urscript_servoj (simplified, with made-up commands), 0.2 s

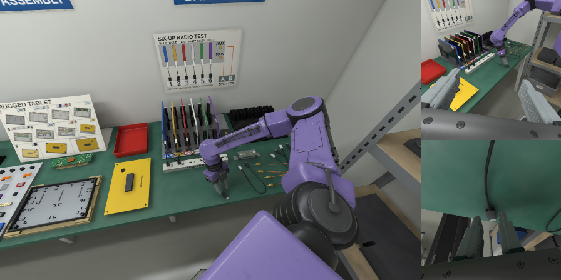R joints 98 68 48 111 -60 -87 -116, 337 -329 848, -38 0 -93, 1 -100 0, 27. L joints 149 108 41 127 -14 -76 128, 383 217 1187, 13 -95 -29, -98 -8 -18, 94. Torso joints 818. Base. Head -42 47. Camera 109 -54 1534, 51 -46 -73, -67 -74 0
right: servoj([1.7037, 1.1787, 0.8358, 1.9383, -1.0387, -1.5146, -2.0301])
right: rq_move(182)
left: servoj([2.6026, 1.8835, 0.7069, 2.2227, -0.2456, -1.3340, 2.2375])
left: rq_move(0)
set_torso([0.818])
set_base([0.000, 0.000, 0.0000])
set_head([-0.7380, 0.8193])

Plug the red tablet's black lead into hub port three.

right: servoj([1.6496, 1.1618, 0.8202, 1.9208, -1.0972, -1.4354, -2.0543])
